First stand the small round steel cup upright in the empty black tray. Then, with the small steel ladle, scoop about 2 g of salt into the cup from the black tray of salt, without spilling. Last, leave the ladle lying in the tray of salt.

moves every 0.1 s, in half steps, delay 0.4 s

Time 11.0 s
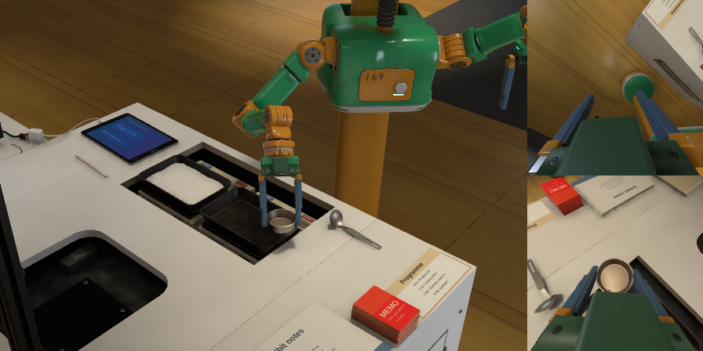C533 R505725542502577436400501497062e492703625 L641675578497600505400497493080e657636622

R465512541
R472520535
R480530532
R485534527
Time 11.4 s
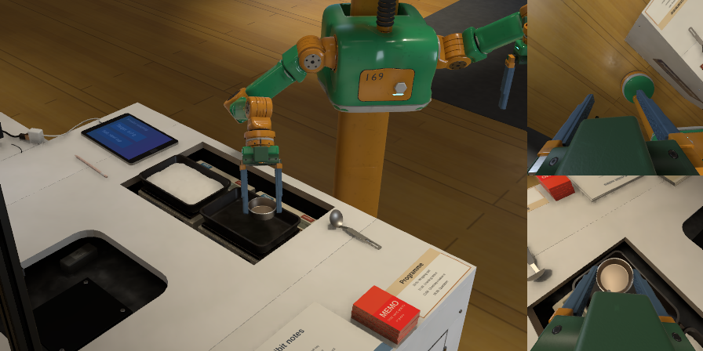C533 R495726555503577436400501497062e487702640 L641675578497600505400497493080e657636622

R490534519
R495526512
R497516506
hold
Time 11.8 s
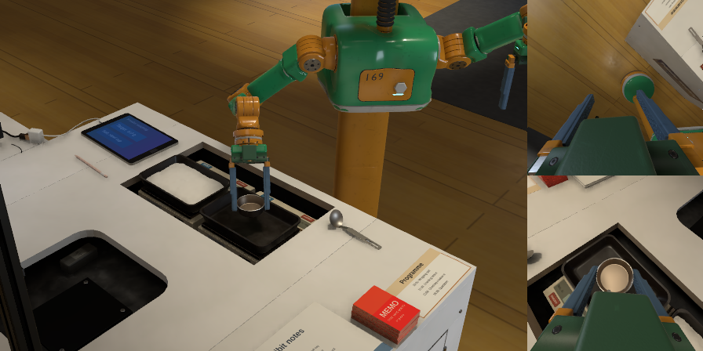C533 R489731562502577437400501497062e489704650 L641675578497600505400497493080e657636621

hold
hold
hold
hold
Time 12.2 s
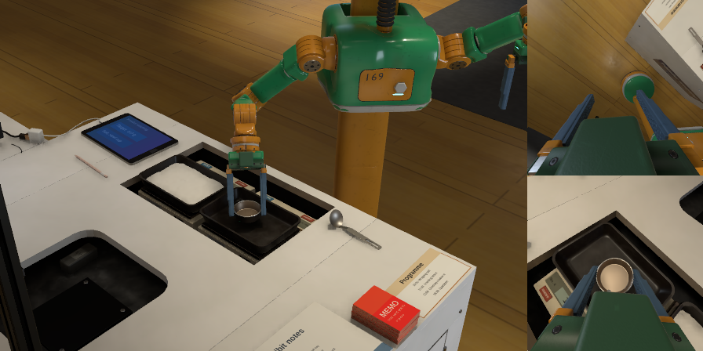C533 R488736565502578437400500497062e491706653 L641675578497600505400497493080e657636621

hold
R502500500
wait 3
R502502502
R502504502
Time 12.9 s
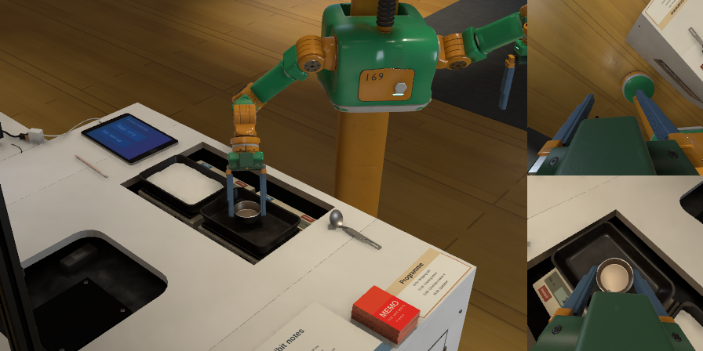C533 R488737565502578437400500497062e491706653 L641675578497600505400498493080e657636621

R502506502
R502508502
R502510500
R502512500
R500510500
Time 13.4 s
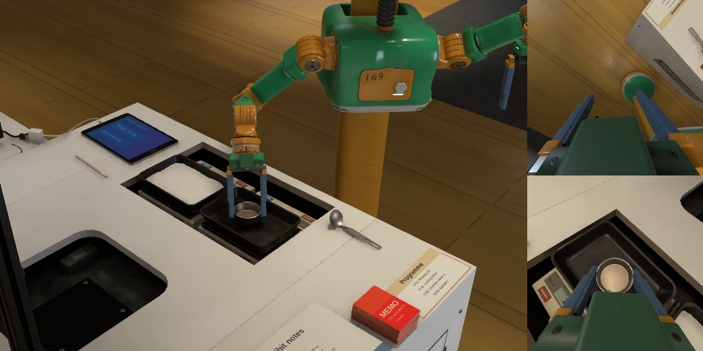C533 R488737565502578437400500497062e492706653 L641675578497600505400498493080e657636622

R500508502
R500506502
R500504502
hold
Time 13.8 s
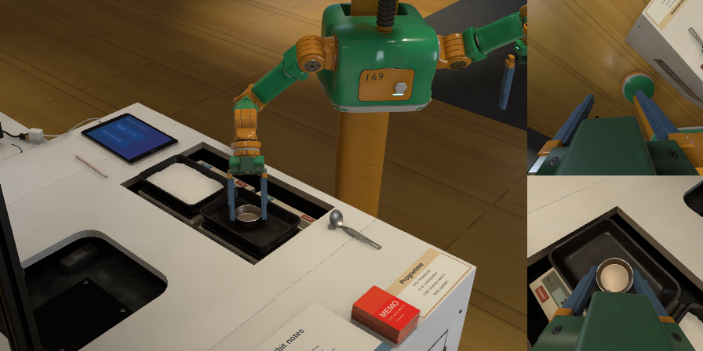C533 R488740564502578437400500497062e492707654 L641675578497600505400498493080e657636621

hold
R502504502500500500518
hold
R500502500
